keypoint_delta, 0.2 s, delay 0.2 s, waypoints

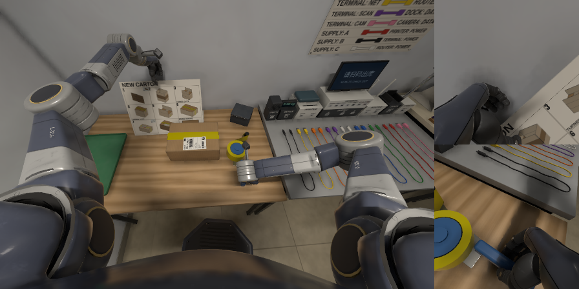R 128 673 283, -37 88 29, 93 35 12, 18, tips 16 31 124, 21 65 125, 4 64 125, -13 62 121, -28 61 109. L -297 418 684, 0 100 9, -8 9 -99, 57, tips 15 -11 124, 21 -82 125, 4 -83 125, -12 -83 122, -27 -85 109. Base. Head 3 56. Camera 1479, 0 83 56, 100 0 0

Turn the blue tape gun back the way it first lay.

R531500520502505477474495483t503535483i499479492m501487495r501495498l500500500 L500500501499500495500500504t500500500i500500500m500501500r500500500l500500500 B500500500 E503497
